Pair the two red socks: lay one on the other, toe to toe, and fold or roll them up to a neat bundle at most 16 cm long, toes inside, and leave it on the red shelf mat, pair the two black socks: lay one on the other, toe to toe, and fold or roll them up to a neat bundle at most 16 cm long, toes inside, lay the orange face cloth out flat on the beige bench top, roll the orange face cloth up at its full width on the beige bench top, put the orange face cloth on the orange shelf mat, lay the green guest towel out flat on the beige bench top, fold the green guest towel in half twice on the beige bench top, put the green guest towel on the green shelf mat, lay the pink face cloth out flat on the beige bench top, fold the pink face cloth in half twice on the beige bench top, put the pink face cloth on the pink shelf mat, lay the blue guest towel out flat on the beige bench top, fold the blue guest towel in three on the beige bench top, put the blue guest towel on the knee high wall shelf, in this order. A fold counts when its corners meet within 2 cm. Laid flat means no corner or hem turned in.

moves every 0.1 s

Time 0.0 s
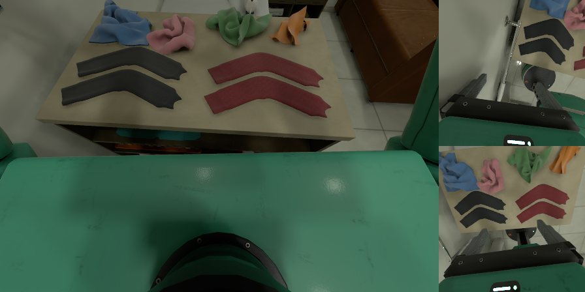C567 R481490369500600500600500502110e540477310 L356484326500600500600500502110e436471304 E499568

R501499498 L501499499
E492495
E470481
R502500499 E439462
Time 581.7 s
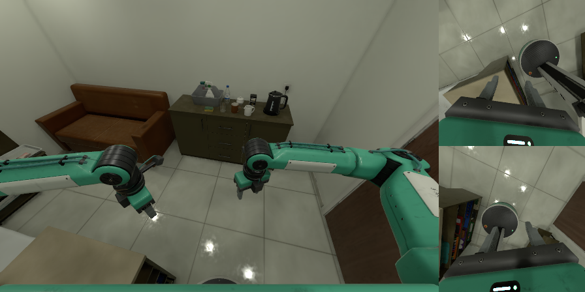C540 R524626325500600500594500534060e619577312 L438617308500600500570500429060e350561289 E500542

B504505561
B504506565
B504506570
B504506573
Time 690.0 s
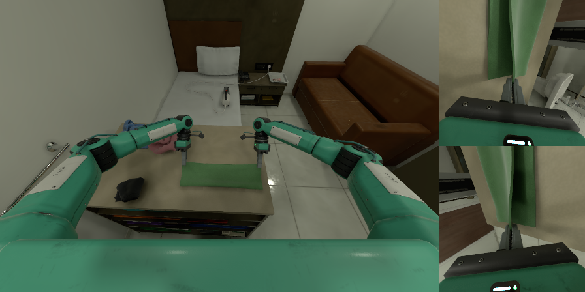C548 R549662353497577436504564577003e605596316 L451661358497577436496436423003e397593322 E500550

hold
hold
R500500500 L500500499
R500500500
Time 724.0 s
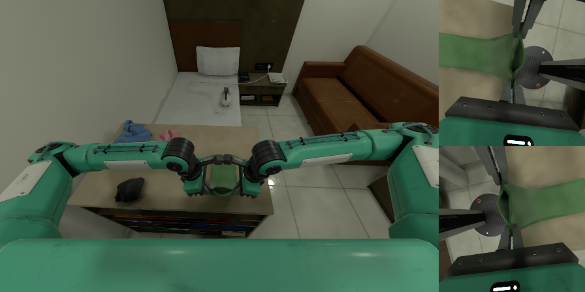C548 R512628306470595496505506600005e621571314 L486627307529595493495494400005e379589313 E500550

R499477482493500500500 L498477483493500501500
R500472479492500500500 L497472479492500501500
R501474480492500500500 L498475480492500500500
R500484487495499500500 L499484487495500500500
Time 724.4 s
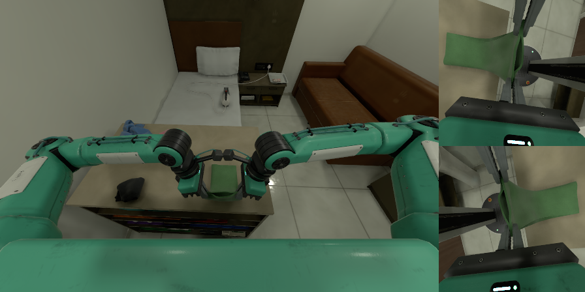C548 R512617299470594486505516599005e621566315 L485617299529594483496484401005e379585316 E500550

R500494495
R500499499499500500500
hold
hold
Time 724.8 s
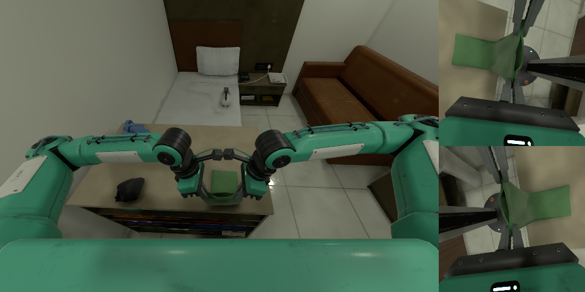C548 R512616298470594485505517598005e621566315 L485616299528594482495483402005e380584316 E500550

hold
hold
hold
hold
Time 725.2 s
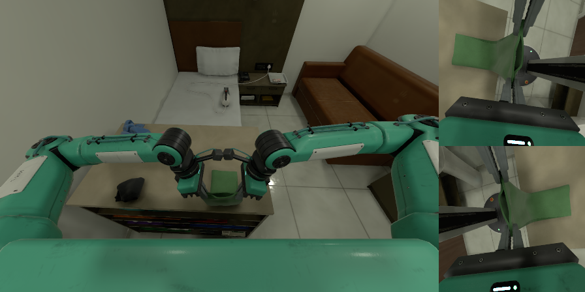C548 R512616298470594485505517598005e621566315 L485616299528594482495483402005e380585316 E500550

hold
hold
hold
R500504506499500500500 L500504507498500501500
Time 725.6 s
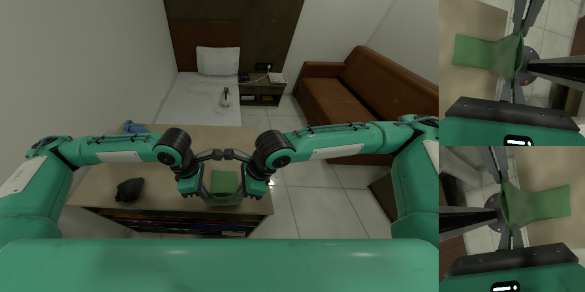C548 R512616298470594485505517598005e621566315 L485617299528594482495483402005e380585316 E500550

R501508515497500499500 L501508515497500501500
R502511519496500499500 L501511518497500501500
R501511518497500499500 L500511518497500501500
R501511518497500499500 L500511518497500501500
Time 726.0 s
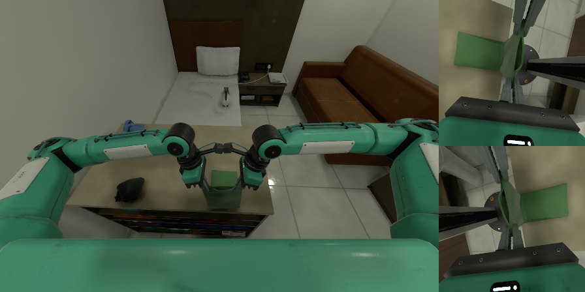C548 R512621305471594481505522597005e621568314 L486621306527594478496478402005e380586315 E500550

R501511518497500500500e499503500 L501511519497500501500
R501513520496500500500e499503500 L501512521496500501500
R501513522495500500500 L500513522494500500500
R501514523494500500500 L501514523494500500500
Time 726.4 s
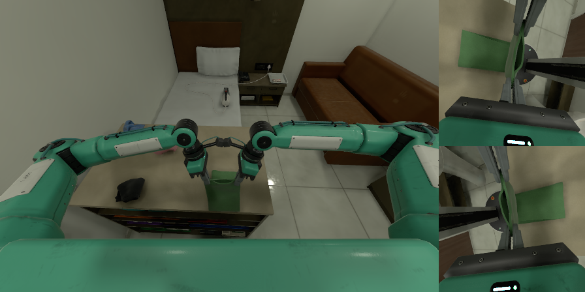C548 R513628316471592473505529596006e620571315 L486628317526592470496471405005e381588315 E500550

R501515523494500500500 L501516523494500500500
R501515524494500500500 L501516523494500501500
R501516523494500500500 L501516522494500501500
R501517522493500500500 L501517522493500500500
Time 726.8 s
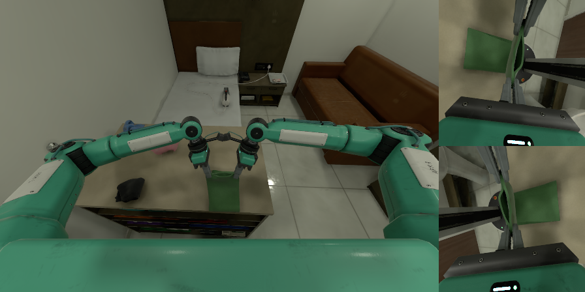C548 R513634325471589466504537593006e618575316 L487634326525589463496463407005e385591316 E500550

R501517521492500500500 L501518521492500500500
R501518520491500501500 L501519521491500501500
R501519520491500501500 L501519520491500501500
R500520519491501500500 L501519519491500500500
